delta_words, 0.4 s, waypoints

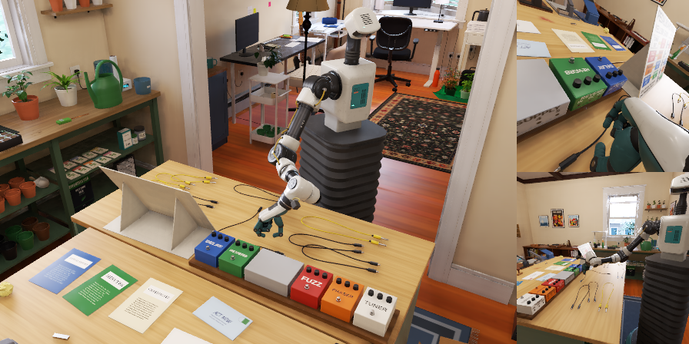R 37 994 1313, -2 98 -18, -100 -2 1, 14, tips 17 25 106, 18 66 108, 6 43 74, -10 40 66, -22 40 59. Base. Camera 1051, 0 48 88, 100 0 0

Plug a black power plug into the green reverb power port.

R right 16 down 3 near 2 tipaway 3 ccw 16 close 1t501501500i500498500m500500500r500500500l500500500 B500500500
